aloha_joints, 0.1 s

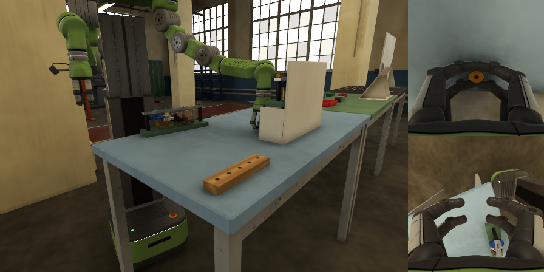R joints 12 -36 86 64 115 154 -70, 422 -267 1021, 0 1 -100, -99 12 0, 35, tips 18 -26 130, 18 25 131, -18 25 131, -18 -25 131. L joints 20 45 9 28 151 98 55, 617 396 867, 0 -1 -100, -26 97 -1, 0, tips 19 6 129, 18 -4 129, -18 -6 130, -18 6 130. Torso joints 806. Base. Camera 1320 -308 1118, -83 48 -27, 51 86 -3
[0.357, 0.777, 0.156, 0.487, 2.628, 1.702, 0.953, 0.00, 0.019, 0.006, 0.129, 0.018, -0.004, 0.129, -0.018, -0.006, 0.130, -0.018, 0.006, 0.130, 0.207, -0.620, 1.507, 1.120, 2.009, 2.689, -1.223, 0.28, 0.018, -0.026, 0.130, 0.018, 0.025, 0.131, -0.018, 0.025, 0.131, -0.018, -0.025, 0.131, 0.806, 0.000, 0.000, 0.000]

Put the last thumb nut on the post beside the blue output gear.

[0.356, 0.747, 0.193, 0.508, 2.611, 1.741, 0.937, 0.00, 0.019, -0.002, 0.124, 0.018, 0.009, 0.121, -0.018, 0.009, 0.121, -0.018, -0.009, 0.121, 0.207, -0.620, 1.507, 1.121, 2.010, 2.689, -1.223, 0.28, 0.018, -0.026, 0.130, 0.018, 0.025, 0.130, -0.018, 0.026, 0.131, -0.018, -0.025, 0.131, 0.806, 0.000, 0.000, 0.000]
